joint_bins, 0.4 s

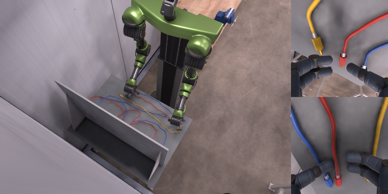R joints -10 -24 97 -4 -109 15, 229 -234 854, 10 -21 -97, 99 0 10, 24, tips 0 -21 129, 12 20 130, -12 20 131. L joints 12 -18 97 -4 -113 20, 268 307 876, 2 28 -96, -89 -44 -14, 24, tips 0 21 129, 12 -20 130, -12 -20 130. Torso joints 828. Base. Camera 880 404 2692, -34 -25 -91, -53 85 -3

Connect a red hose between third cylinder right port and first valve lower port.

132 141 119 125 124 123 49 128 128 128 128 128 128 128 128 128 128 128 128 128 128 128 49 128 128 128 128 128 128 128 128 128 128 128 128 128
